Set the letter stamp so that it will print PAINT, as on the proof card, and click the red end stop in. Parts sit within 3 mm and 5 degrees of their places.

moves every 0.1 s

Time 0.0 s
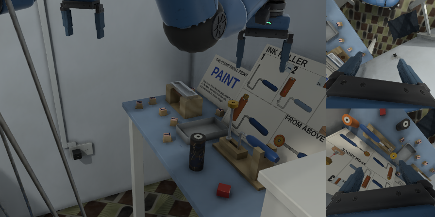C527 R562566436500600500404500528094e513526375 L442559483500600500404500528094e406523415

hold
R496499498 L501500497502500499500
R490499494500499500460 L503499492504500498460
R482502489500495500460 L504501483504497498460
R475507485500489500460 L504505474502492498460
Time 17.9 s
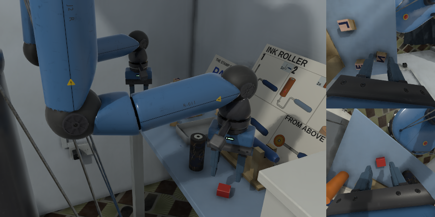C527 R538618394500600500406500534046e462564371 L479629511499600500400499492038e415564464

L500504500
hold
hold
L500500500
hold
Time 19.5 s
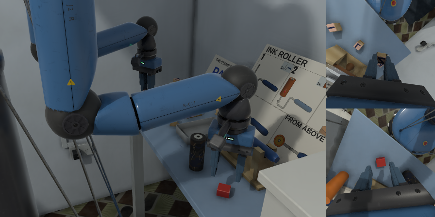C527 R538618394500600500406500534046e462564371 L488615508500600501421500561021e418564468

L518483495500538500500
L519486495500538500500
L521488495500538500500
L522491495499538500500
L522493494499538500500
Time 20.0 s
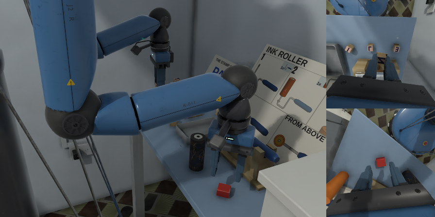C527 R538618394500600500406500534046e462564371 L500609505500600500482500598021e427565472

L523493494500538500500
L524493494500538500500
L524494494500539500500
L524495493500539500500
L523495493500538499500
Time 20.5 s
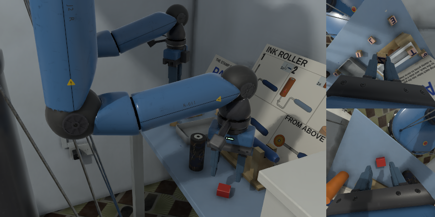C527 R538618394500600500406500534046e462564371 L513605501500600500554500584021e438564476

L523496494500537499500
L523498494500536500500
L522502494500530500500
L520506495500522500500
L513508497500513499500
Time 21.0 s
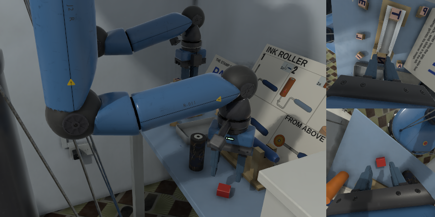C527 R539618394500600500406500534046e462564371 L524606498500600500589500545021e448562478

L507509498500506499500
L503506499
hold
L500500500500500500500
hold
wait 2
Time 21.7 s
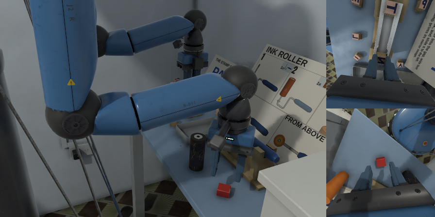C527 R539618394500600500406500534046e462564371 L526609498500600500592500540021e449561478

L499501501
L499502501
L499502500
L500504500
L500507500
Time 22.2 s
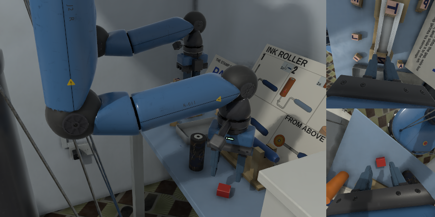C527 R538618394500600500406500534046e462564371 L526611498500600500592500540021e449561478

L499507500
L499506500
hold
hold
hold
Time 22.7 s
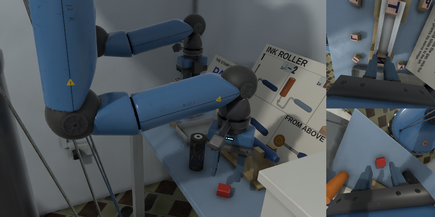C527 R538618394500600500406500534046e462564371 L526612498500600500592500540021e449561478

L498502504
L496502509
L492502516
L489502524
L487502528
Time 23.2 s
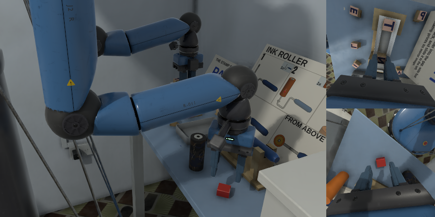C527 R538618394500600500406500534046e462564371 L523612506500600500592500540021e448562479

L487501529
L488501526
L490501522
L493501514
L496501508
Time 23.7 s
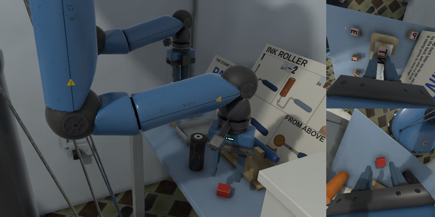C527 R539618394500600500406500534046e462564371 L518612517501600500592500540021e446562482

hold
hold
L500501501500500500514
L500500500500500500511
hold
hold
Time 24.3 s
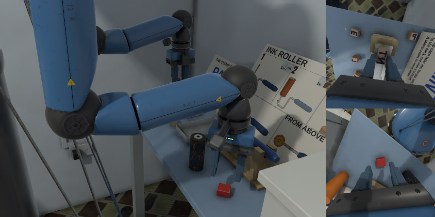C527 R539618394500600500406500534046e462564371 L517612518500600500592500540033e446562482

hold
hold
hold
hold
hold
L500492498
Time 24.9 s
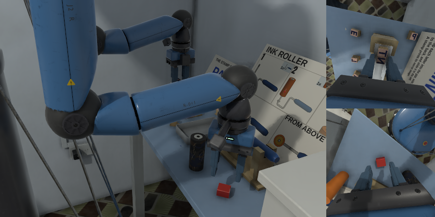C527 R539618394500600500406500534046e462564371 L517612517500600500592500540032e446562482

L500485492500502500506
L498486479500507500500
L496489466500514500500
L493494454500521500500
L491501446500527501500
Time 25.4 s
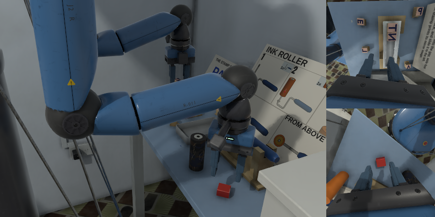C527 R539618394500600500406500534046e462564371 L515606500500600500599500515038e441563477

L491509445500529501500
L492516448500527500500
L492524457499520500500
L494527468499513500500
L497524481
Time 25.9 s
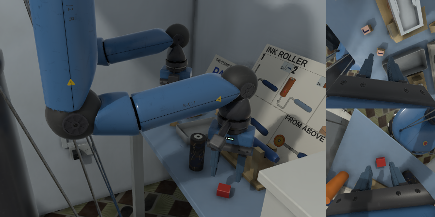C527 R538618394500600500406500534046e462564371 L512616477500600501597500478038e432564472

L498518492
L499510498
hold
hold
hold
L500505500
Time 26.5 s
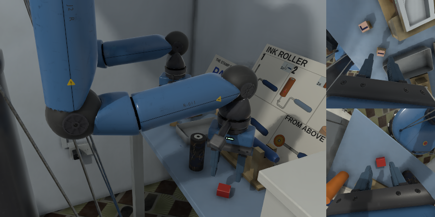C527 R538618394500600500406500534046e462564371 L511621475500600500597500477038e431564472

L500512500
L500517501
L500518501
L500514500
L500509500500500499475
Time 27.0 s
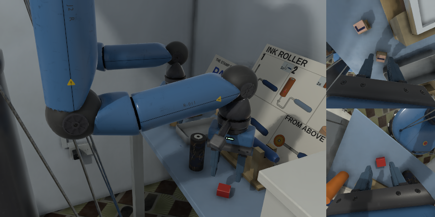C527 R539618394500600500406500534046e462564371 L511629476500600500597500477038e431564472

L500504500
L499501500
L500500500
L500500500
hold
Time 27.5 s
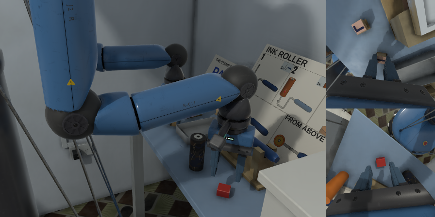C527 R538618394500600500406500534046e462564371 L511630476501600500597499477021e431564472

hold
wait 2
L500492501499499500500
L500482502499497500500
L501471504500489501500
L502463508500481501500
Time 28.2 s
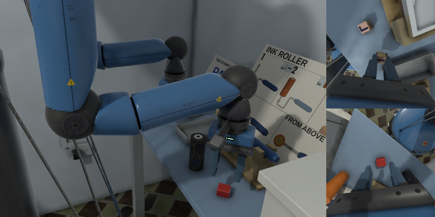C527 R538618394500600500406500534046e462564371 L511623477501600499599499485021e431565472

L505459515500475500500
L508462521500473500500
L514474526500474501500
L520486527500478501500
L524497527501484500500
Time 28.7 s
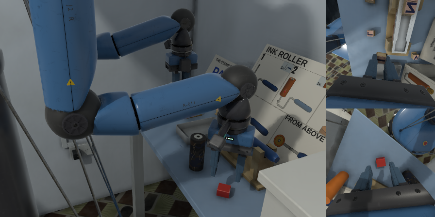C527 R538618394500600500406500534046e462564371 L517606488500600499595500531021e440563475

L525503526501491500500
L519505519500496500500
L512505512
hold
L501500501
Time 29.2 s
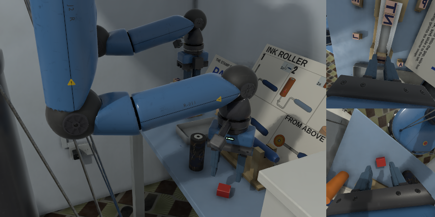C527 R539618394500600500406500534046e462564371 L526609498500600500592500539021e449561478

hold
hold
L500501500501500500500
L499502500
L499502500
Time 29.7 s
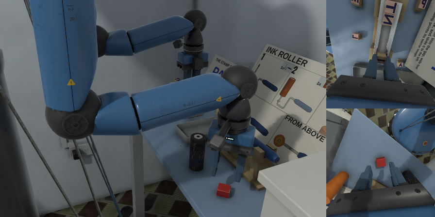C527 R539618394500600500406500534046e462564371 L526609498500600501592499539021e449561478

L500503500
L500505500
L500507500
L499507501
L499506501
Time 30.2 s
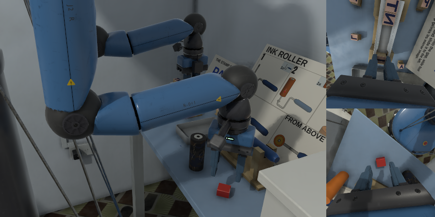C527 R539618394500600500406500534046e462564371 L526612498500600501592499539021e449561478

L500503500
hold
hold
L498502505
L495502511
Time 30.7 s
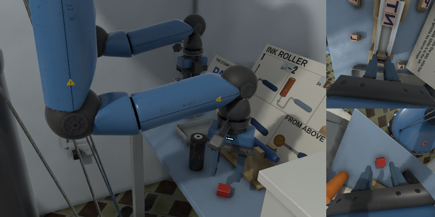C527 R538618394500600500406500534046e462564371 L526612498500600500592499539021e449561478

L491503519
L488502525
L487502527
L489502525
L493502517
